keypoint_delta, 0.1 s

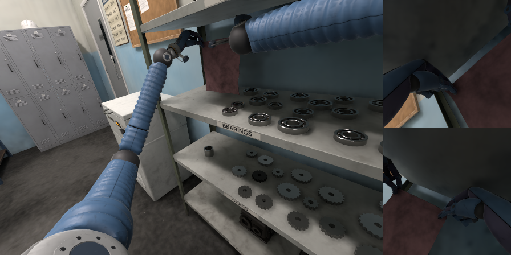R 184 21 787, 9 45 89, 28 -87 41, 0, tips 18 42 144, 16 53 142, 6 36 68, -9 36 58. L 50 16 947, 73 31 61, -23 95 -20, 0, tips 16 -34 144, 15 -48 143, 6 -37 75, -9 -36 57. Camera 1253, -7 45 89, 99 16 0

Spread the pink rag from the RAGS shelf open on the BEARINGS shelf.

R500500500500504497502496501t501529493i503473486m501500498r500500500 L500500500t501467494i506531482m501500497r500500500
